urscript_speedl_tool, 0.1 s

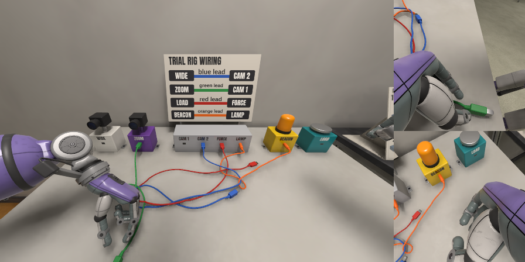R 346 149 215, -66 75 5, 62 50 61, 10, tips 17 29 106, 18 65 108, 6 43 74, -10 40 66. L -175 350 123, 2 75 -66, -96 -18 -23, 10, tips 15 -29 124, 15 -64 126, 6 -43 74, -10 -40 66. Base. Camera 393, 0 52 85, 100 0 0

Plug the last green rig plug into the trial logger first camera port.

speedl(in_tool([0.000, 0.000, 0.000, 0.00, 0.00, 0.00]), a=5) # right
rq_move(228) # right
set_thumb([0.000, 0.000, 0.000]) # right
set_index([0.000, 0.000, 0.000]) # right
set_middle([0.000, 0.000, 0.000]) # right
set_ring([0.000, 0.000, 0.000]) # right
speedl(in_tool([0.035, 0.000, 0.072, 0.00, 0.00, 0.00]), a=5) # left
rq_move(229) # left
set_thumb([0.000, 0.000, 0.000]) # left
set_index([0.000, 0.000, 0.000]) # left
set_middle([0.000, 0.000, 0.000]) # left
set_ring([0.000, 0.000, 0.000]) # left
set_base([0.000, 0.000, 0.00])
